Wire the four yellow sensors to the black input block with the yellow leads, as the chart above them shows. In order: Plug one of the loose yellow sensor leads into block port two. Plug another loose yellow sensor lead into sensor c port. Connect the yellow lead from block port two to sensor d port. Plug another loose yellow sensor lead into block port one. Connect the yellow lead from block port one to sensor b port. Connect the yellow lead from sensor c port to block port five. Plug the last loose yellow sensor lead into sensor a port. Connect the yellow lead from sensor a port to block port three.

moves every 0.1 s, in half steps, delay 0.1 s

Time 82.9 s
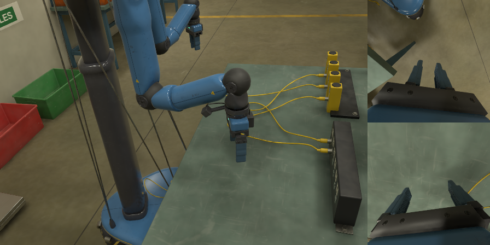C533 R530658450500600500495500600094e464624489 L504659671500600501455499589032e464623605

hold
hold
hold
R499498516498500496460
R500500538497500495460
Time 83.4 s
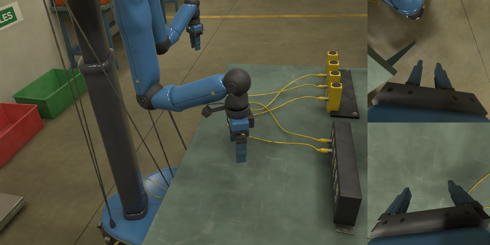C533 R530658452501600500495500600094e463624489 L504659671500600501455499589032e464623605

R500500566499502498460
R497500594
R498498615503502501460
R498500629503504501463
R493504633503504501500
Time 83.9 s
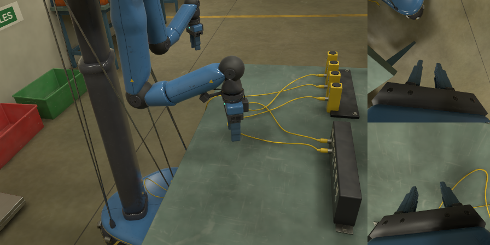C533 R530658475501600499497501600050e455623491 L504659671500600501455499589032e464623605

R492504634503504501500
R492504634503504501500
R495502632503504501500
R498502633503504501500
R499502635503504501500
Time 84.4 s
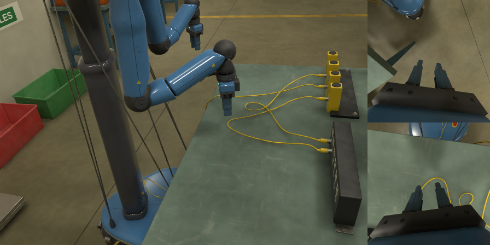C533 R528659512500600499501501600034e455623486 L504659671500600501455499589032e464623605

R498504633503504501500
R496504630503504501500
R497502627504504500500
R497502623504504498500
R497510607
